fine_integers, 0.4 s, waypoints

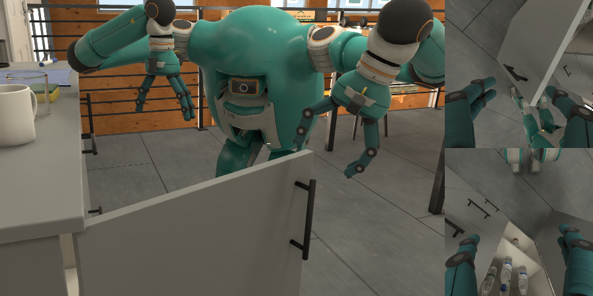R 430 -89 837, 0 0 -100, 0 100 0, 126, tips 0 -75 146, 12 74 147, -12 74 147. L 578 345 851, -3 -37 -93, -4 -93 37, 83, tips 0 54 146, 12 -46 147, -12 -46 147. Camera 1232 455 1088, -85 -40 -34, -43 90 2
43034,-8938,83724,6,31395,-9,12610,0,-7488,14559,1151,7362,14675,-1151,7362,14675,57829,34550,85082,27617,-588,-342,8274,0,5391,14603,1151,-4593,14691,-1152,-4593,14691

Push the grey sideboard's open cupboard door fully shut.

43036,-8935,83748,5,31397,-4,12610,0,-7487,14560,1152,7360,14675,-1152,7360,14675,63463,34120,79743,24982,-930,-396,5275,0,4037,14604,1152,-2747,14691,-1151,-2747,14692
